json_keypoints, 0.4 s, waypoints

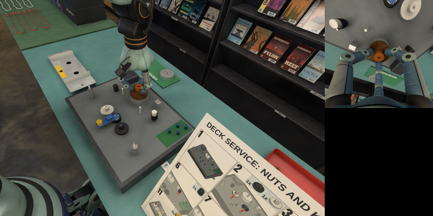R 398 66 910, 1 0 -100, 8 100 0, 32, tips 0 -24 147, 21 12 146, -21 12 147. Base. Camera 138 -286 1295, 49 45 -75, 72 -69 6
{"arm": {"points": [397.2, 66.4, 1029.9, 395.8, 40.1, 910.0, 400.0, 92.0, 909.8], "thumb": [0.0, -24.1, 146.6], "index": [20.6, 12.0, 146.5], "middle": [-21.0, 12.0, 146.7]}, "base": [0.0, 0.0, 0.000]}

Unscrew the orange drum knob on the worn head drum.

{"arm": {"points": [398.3, 66.1, 1029.7, 376.8, 50.5, 909.7, 419.1, 81.7, 909.7], "thumb": [0.0, -24.4, 146.7], "index": [20.3, 11.8, 146.4], "middle": [-21.2, 12.0, 147.1]}, "base": [-0.1, -0.1, 0.000]}
